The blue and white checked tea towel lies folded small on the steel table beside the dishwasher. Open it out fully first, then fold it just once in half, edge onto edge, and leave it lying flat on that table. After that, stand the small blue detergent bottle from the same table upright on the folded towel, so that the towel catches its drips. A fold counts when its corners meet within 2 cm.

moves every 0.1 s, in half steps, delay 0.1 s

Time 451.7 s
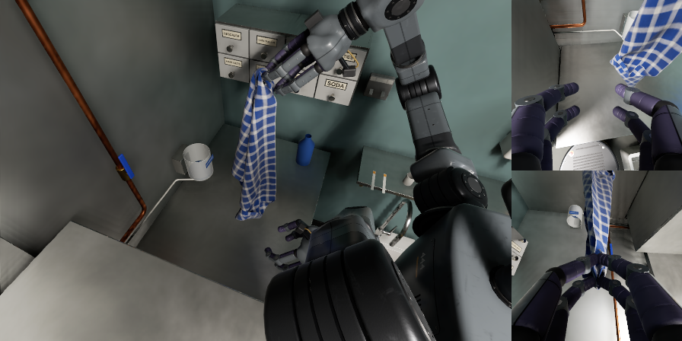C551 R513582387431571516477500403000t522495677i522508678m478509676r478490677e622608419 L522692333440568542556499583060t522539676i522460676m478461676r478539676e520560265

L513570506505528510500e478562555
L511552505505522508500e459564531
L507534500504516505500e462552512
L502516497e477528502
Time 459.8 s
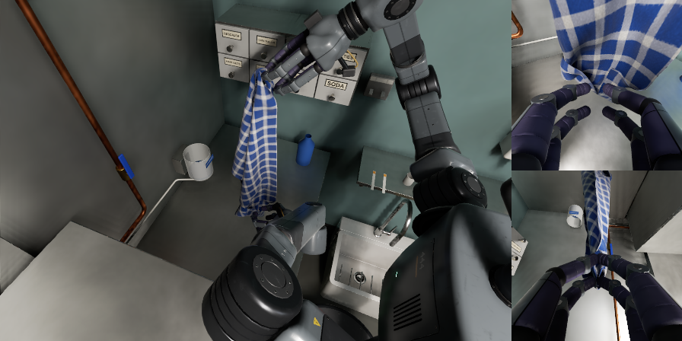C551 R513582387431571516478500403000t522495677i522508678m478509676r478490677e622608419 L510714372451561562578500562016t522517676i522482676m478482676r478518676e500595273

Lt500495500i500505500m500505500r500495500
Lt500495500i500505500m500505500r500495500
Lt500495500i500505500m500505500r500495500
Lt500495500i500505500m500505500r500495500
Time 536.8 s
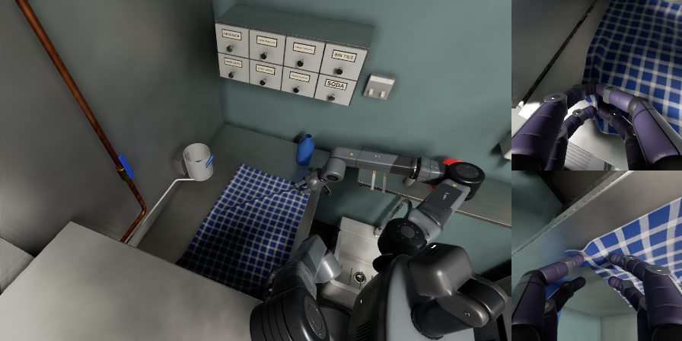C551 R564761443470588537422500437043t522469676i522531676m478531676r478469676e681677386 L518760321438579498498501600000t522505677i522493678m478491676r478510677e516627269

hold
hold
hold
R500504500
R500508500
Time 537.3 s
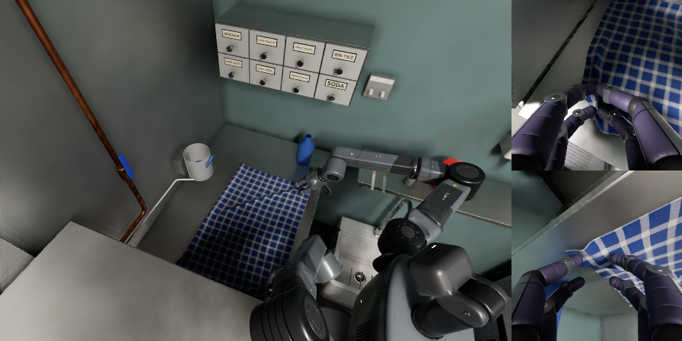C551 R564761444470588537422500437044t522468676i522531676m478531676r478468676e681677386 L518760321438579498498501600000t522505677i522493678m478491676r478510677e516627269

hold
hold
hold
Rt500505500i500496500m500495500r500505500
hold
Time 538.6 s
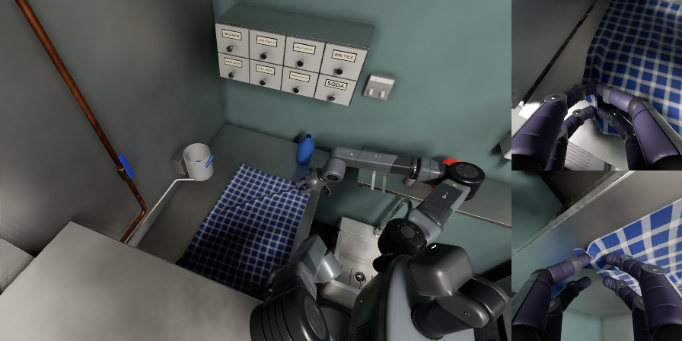C551 R564762444470588537422500437021t522482676i522522676m478518676r478482676e681677386 L518760321438579498498501600000t522505677i522493678m478491676r478510677e516627269

Rt500505500i500496500m500494500r500506500
Rt500505500i500495500m500494500r500506500
Rt500505500i500494500m500494500r500506500
Rt500505500m500494500r500506500
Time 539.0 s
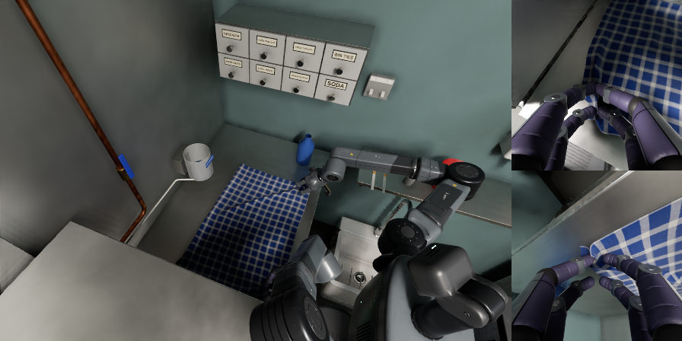C551 R564762443470588536422500437012t522488676i522519676m478512676r478488676e681677386 L518760321438579498498501600000t522505677i522493678m478491676r478510677e516627269

Rt500505500i500495500m500494500r500506500
Rt500505500i500495500m500494500r500506500
Rt500505500i500495500m500493499r500507499
Rt500505500i500495500
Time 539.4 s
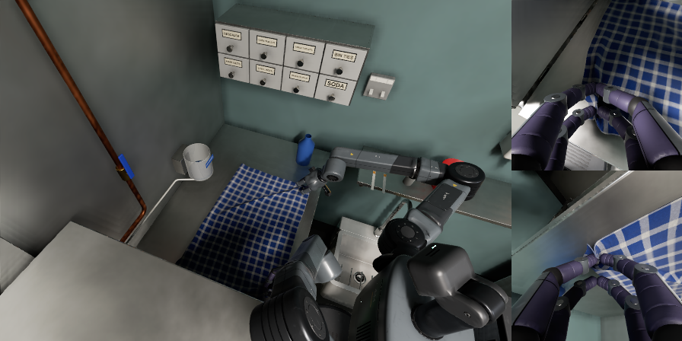C551 R564762443470588536422500437002t522493676i522514676m478508678r478492678e681677386 L518760321438579498498501600000t522505677i522493678m478491676r478510677e516627269

Ri500494499
Rt500506497i500491496m500488495r500512495
Rt500515492i500477489m500475487r500525487
Rt500524486i500466481m500464478r500536478
Rt500525486i500463480m500461476r500539476
Rm500462476r500538476
Rt500525486
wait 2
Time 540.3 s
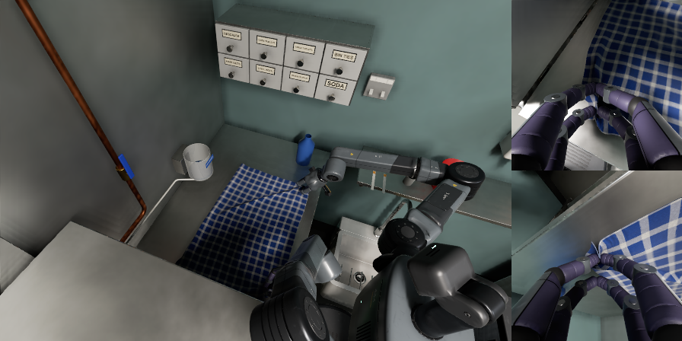C551 R564762443470588536422500437000t522495676i522514676m478506677r478494677e681677386 L518760321438579498498501600000t522505677i522493678m478491676r478510677e516627269

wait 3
R506502499 L501500498
R511502497 L500500496
R519498495 L501500491
R526496492 L503500488
R527494491t500522487i500466482m500465479r500535479 L504500486
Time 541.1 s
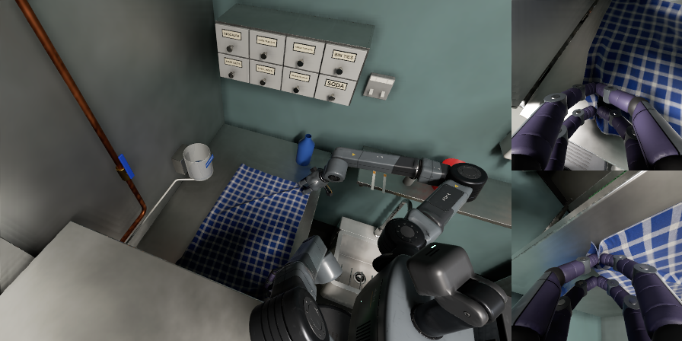C551 R566762443470588536422500437000t522495676i522514676m478506677r478494677e683677384 L519760320439579498498502600000t522505677i522493678m478491676r478510677e516626269

R525494490t500517491i500474488m500473486r500527486 L504500486
R520496494t500512494i500481492m500480490r500521490 L502500489
R514498497 L501500494
Rm500479490
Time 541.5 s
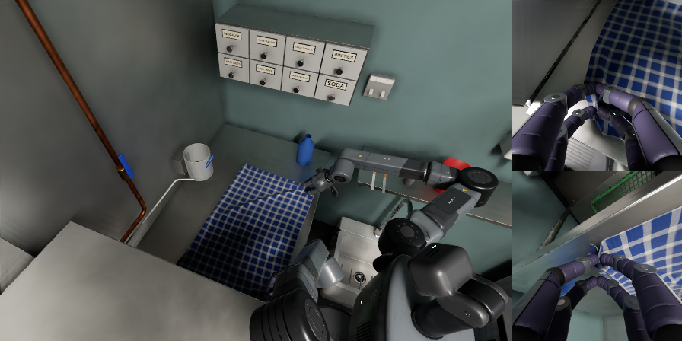C551 R572761441470588537422500437000t522495676i522514676m478506677r478493677e687675378 L519760317438579498498501600000t522505677i522493678m478491676r478510677e516626268

hold
hold
hold
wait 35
R497482501e501504498 L498484499
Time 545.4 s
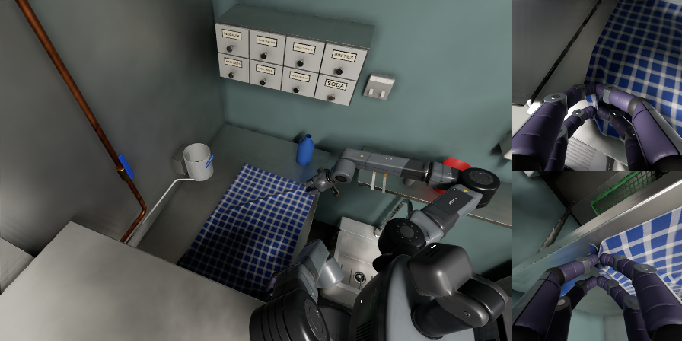C551 R572761441470588537422500437000t522495676i522514676m478507678r478493678e687675378 L519760317438579498498501600000t522505677i522493678m478491676r478510677e516626268

R492460502502500501500e503510495 L496462500499498502500
R483436504503500502500 L491434499498498503500
R478414505505500503500 L487414502500500504500
R476404509505500503500 L486404501499498506500e510456442
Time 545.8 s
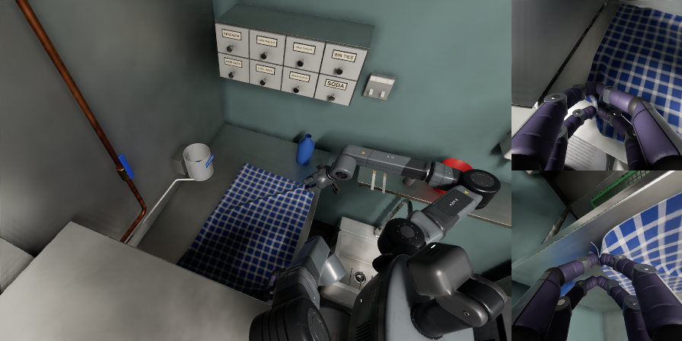C551 R570750442469587538422500437000t522495676i522514676m478507678r478493678e687676377 L518749317437578497497502600000t522505677i522493678m478491676r478510677e516620258

R476402509505500503500e494508513 L484402499499498506500e514458443
R478402510504500505500t500515492i500477490m500476487r500524487e492508514 L486400503499498506500
R481402507504500505500t500518491i500474488m500472485r500528485e492506514 L489400503500498504500
R486400503506500506500t500520490i500471486m500469483r500531483e494510510 L490400501501498506500
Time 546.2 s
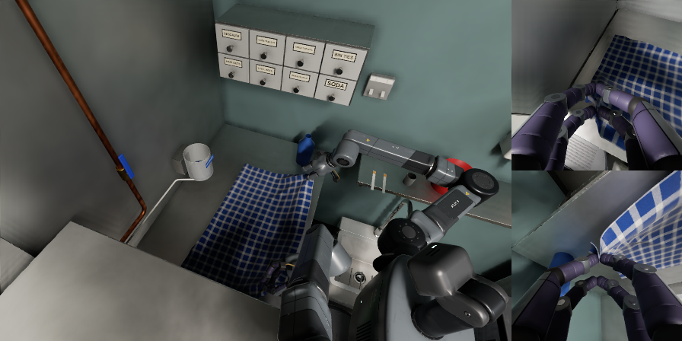C551 R565731444467585541422500437000t522495676i522514676m478506678r478493677e686677379 L515729318434575496496502600000t522505677i522493678m478491676r478510677e518613248

R490398501507500507500t500522488i500467483m500466480r500534480 L492398498504500505500
R494400501507500507500t500524486i500464481m500463477r500537477 L495398497504500505500
R496400500507500507500t500525486i500463480m500462476r500538476e494502510 L495398497502500504500
R494400501507500507500e490508517 L496400500502500504500
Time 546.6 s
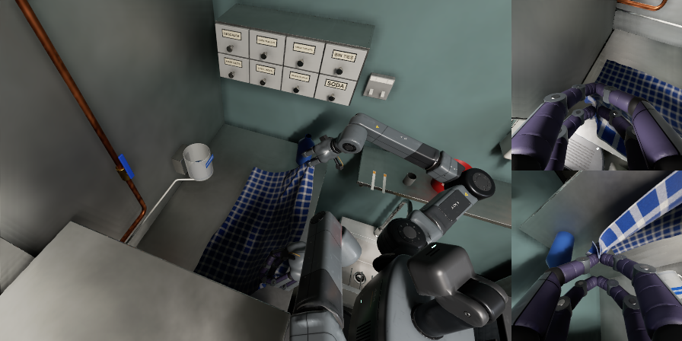C551 R563708444463582544422499437000t522495676i522514676m478506677r478493677e685678381 L513706318432573498496500600000t522505677i522493678m478491676r478510677e521608233

R494402501507500507500e485504521 L494398501505500503500
R496402502507500507500 L496400500505500503500
R498400499507498507500 L498400496504502505500e502504459
R505404496506500506500 L504404493505502503500e492512467
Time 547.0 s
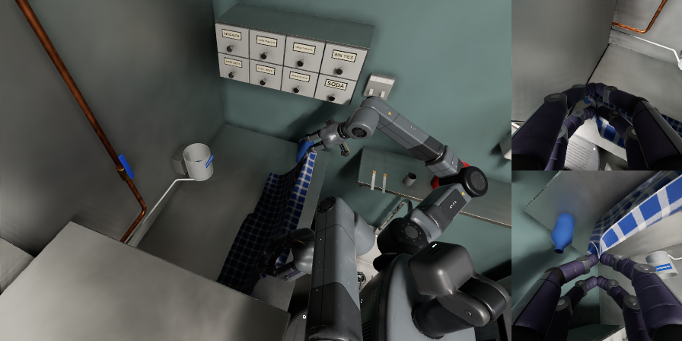C551 R562685445459577549422498437000t522495676i522514676m478506677r478494677e682678385 L512684318431572500497496600000t522505677i522493678m478491676r478510677e523605222

R510410495506500506500 L509410494506500501500
R517420492506500506500 L517418492504500500500
R524432491505500503500 L523430489503502502500
R522460490503500502500 L522462490503502502500
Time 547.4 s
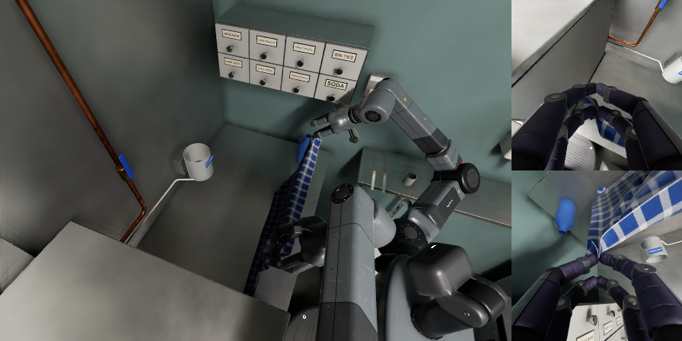C551 R565663443455572552423497436000t522495676i522514676m478506677r478494677e678677390 L515661316430571505498492600000t522505677i522493678m478491676r478510677e524606213

R513496494 L513498494
R496532502498500499500t500523487i500466482m500465479r500535479 L496532502497498501500
R479558511496500495500t500517492i500474489m500473486r500527486e502502497 L482556510494498501500
R461570518494500494500t500512494i500481492m500480490r500521490e490500513 L462570519492498505500
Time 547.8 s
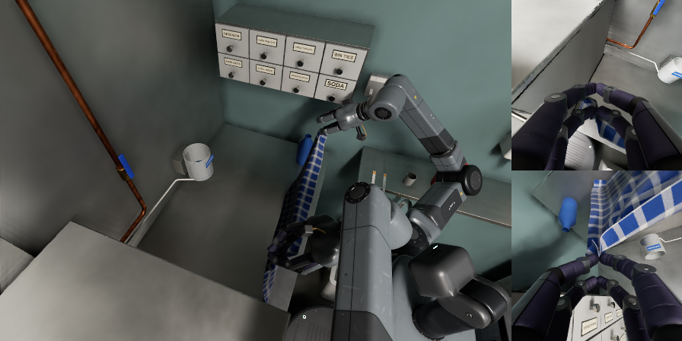C551 R566665443455573552423497436000t522495676i522514676m478506677r478493677e680678388 L517663315429571504498492600000t522505677i522493678m478491676r478510677e524606215

R443572524493500496500 L447572526491496506500
R437572527495500497500t500514493i500479491m500477489r500523489 L438572528493496507500e488506547
R432572526496500495500 L436572528493496507500e487510548
R432570526496500495500t500516492i500475489m500474486r500526486 L437570527494498506500e483514551
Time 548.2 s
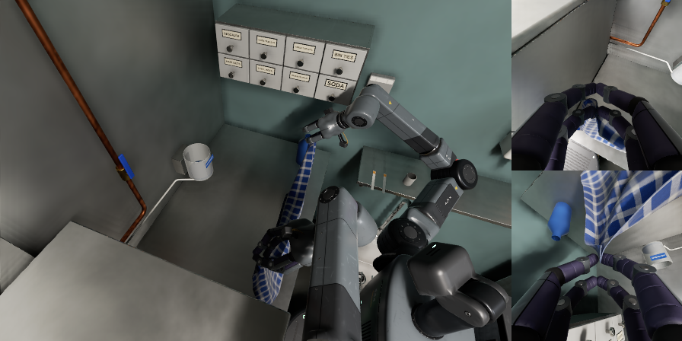C551 R554681448458577549423498437000t522495676i522514677m478506678r478493678e673676395 L505679320426567498496498600000t522505677i522493678m478491676r478510677e521607226

R431570528495500497500t500519491i500472487m500471484r500529484 L434570527494498506500e481516550
R431568528496500495500t500521489i500469484m500468481r500532481 L431568528494498506500
R430568530496500495500t500523487i500466482m500465479r500535479 L432568531
R427568530496500495500t500525486i500463480m500462476r500538476 L431568528498500503500
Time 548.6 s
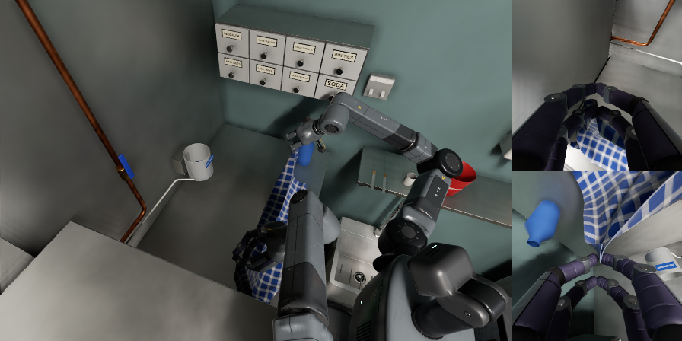C551 R541695453461580546423498437000t522495676i522514677m478506678r478493677e665675402 L492692326424564493493503600000t522505677i522493678m478491676r478510677e517610235

R427566528496502495500 L429566527498500503500
R429564527496502495500 L431564528
R434560527496500495500 L437560527499500502500
R450546521498500496500 L450546521
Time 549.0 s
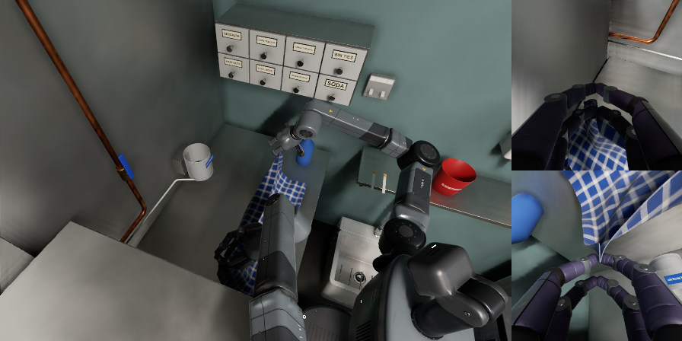C551 R525710459465583543422499437000t522495676i522514677m478506677r478494677e650676412 L476707332423563491493505600000t522505677i522493678m478491676r478510677e511618244

R467528512499500497500 L468530513501500503500e495514520
R485510505t500523487i500466482m500465479r500535479 L485512505e501504510
Rt500517491i500474488m500473485r500527485 Le501500503
Rt500512494i500481492m500480490r500521490
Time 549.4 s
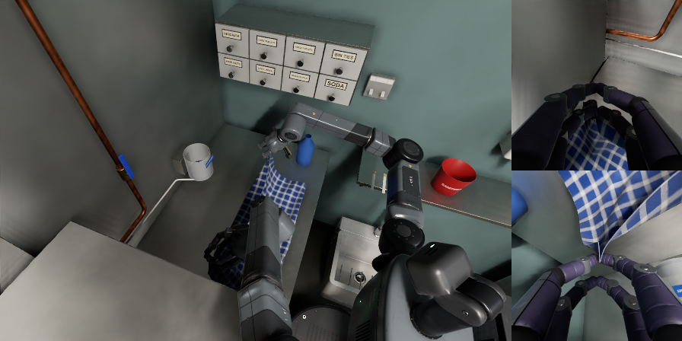C551 R516718463467585541422500437000t522495676i522514676m478506677r478493677e641678416 L468715335422562490492505600000t522505677i522493678m478491676r478510677e509622250

hold
hold
hold
hold
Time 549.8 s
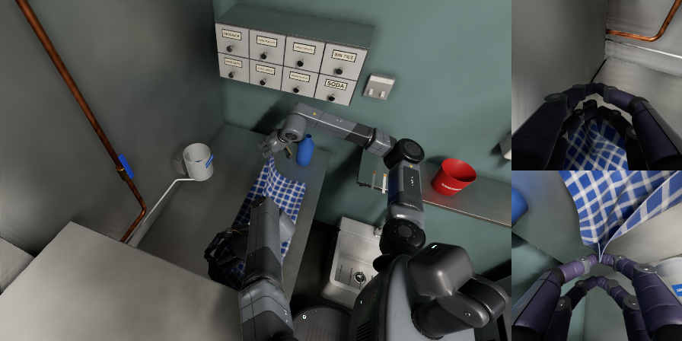C551 R516718463467585542422500437000t522495676i522514677m478506678r478493678e641678416 L468715335422562491492505600000t522505677i522493678m478491676r478510677e509621250

hold
hold
hold
hold
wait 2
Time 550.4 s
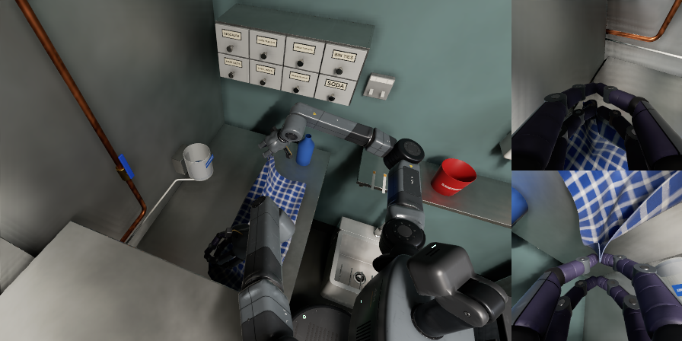C551 R516718463467585542422500437000t522495676i522514677m478506678r478493678e641678416 L468715335422562491492505600000t522505677i522493678m478491676r478510677e509621250

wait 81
Le506494501
Le524482507
Le541470514
Le548466518
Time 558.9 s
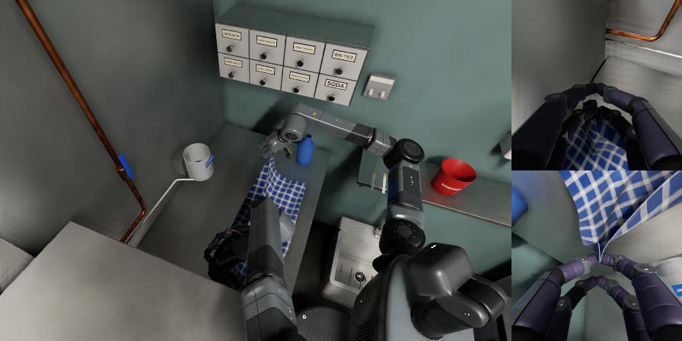C551 R516718463467585542422500437000t522495676i522514677m478506678r478493678e641678416 L468715335422562491492505600000t522505677i522493678m478491676r478510677e511620250

Le548468518
Le551472517
Le549476516
Le531484510
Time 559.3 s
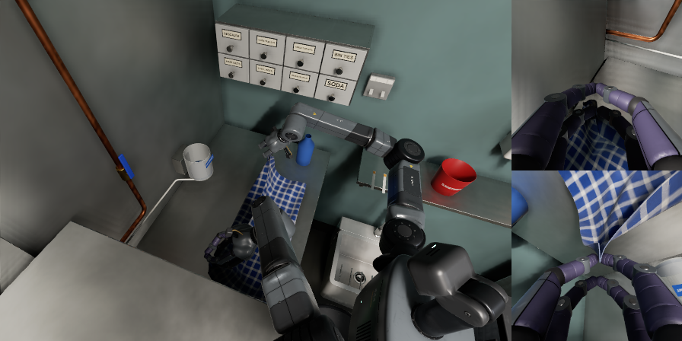C551 R516718463467585542422500437000t522495676i522514677m478506678r478493678e641678416 L468715335422561491492505600000t522505677i522493678m478491676r478510677e525612256

hold
hold
hold
hold
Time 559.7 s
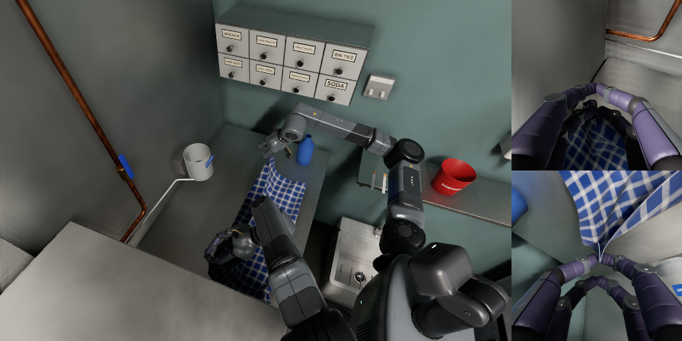C551 R516718463467585542422500437000t522495676i522514677m478506678r478493678e641678416 L468715335422562491492505600000t522505677i522493678m478491676r478510677e526611256

hold
R494480501 L494482501500502500500e484502483
R488456504501500503500 L486460503503502499500e472504466
R478428505504500505500 L474432505504502498500e478496456
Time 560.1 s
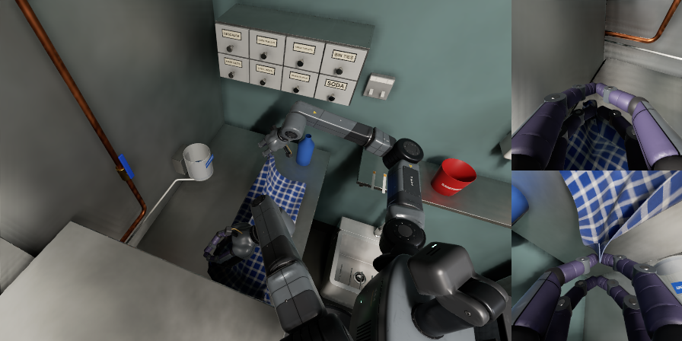C551 R516715463466584542422500437000t522495676i522514677m478506678r478493678e641678416 L467712336422562492493505600000t522505677i522493678m478491676r478510677e525611255

R470406507507500507500 L468410506506502499500
R468392511507500507500 L466398510507502500500e483494447
R469392512507500507500 L468396511507504497500e473504448
R468392511509500508500t500514493i500479491m500477488r500523488 L463396510507502497500e483502459
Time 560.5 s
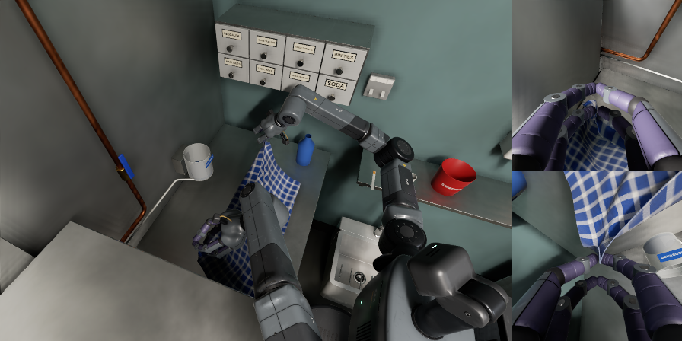C551 R509693465462581545422499437000t522495676i522514677m478506678r478493678e633678418 L461692338423563496495500600000t522505677i522493678m478491676r478510677e521610244

R467392512509500508500 L463398510507502500500
R467392512509500508500t500516492i500475489m500474486r500526486 L463398510507504500500
R464394513509500508500t500519490i500472487m500471484r500529484e436476505 L461396514507504500500
R456398515511500509500t500521488i500469484m500468481r500532481e435474502 L455400517507504500500
